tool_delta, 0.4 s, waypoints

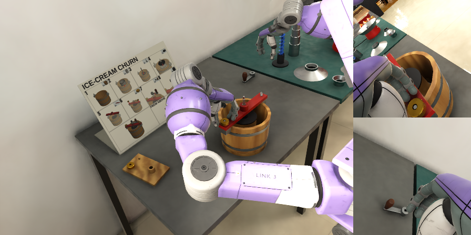R 288 596 1130, 0 100 0, -42 0 91, 47, tips 15 16 124, 24 77 125, 7 78 125, -10 40 66. L 64 616 757, 0 100 0, -86 0 -51, 43, tips 14 -19 124, 23 -79 125, 6 -75 124, -10 -40 63. Base. Camera 1557, -9 61 79, 99 14 0

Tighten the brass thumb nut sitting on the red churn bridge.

R500500500500500500501t500500500i500500500m500500500r500500500 L500500500500500500497t501500501i501505500m500500501r500499502 B500500500
